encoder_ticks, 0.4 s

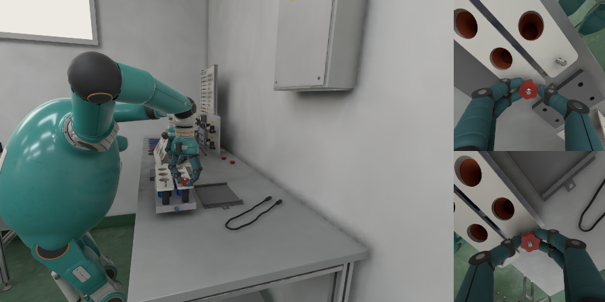R joints 71 124 -54 138 112 -75 90, 278 -381 121, 0 1 -100, 57 -82 0, 20, tips 0 -20 145, 12 17 146, -12 19 146. L joints 111 14 -66 89 -87 98 -146, 356 -139 123, 1 1 -100, -43 90 0, 20, tips 0 20 145, 12 -18 146, -12 -17 146. Torso joints 455. Base. Camera -48 -1065 390, 57 79 -22, 81 -58 2
2853,3464,1429,3614,3327,1197,3072,20,0,-20,145,12,17,146,-12,19,146,3308,2208,1302,3056,1059,3163,382,20,0,20,145,12,-18,146,-12,-17,146,455,0,0,2048

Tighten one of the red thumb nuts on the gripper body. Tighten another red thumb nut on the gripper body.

2851,3462,1429,3612,3326,1196,3077,6,0,5,133,12,0,139,-12,-1,138,3308,2208,1301,3056,1060,3162,381,5,0,-7,132,12,5,136,-12,3,137,455,0,0,2048
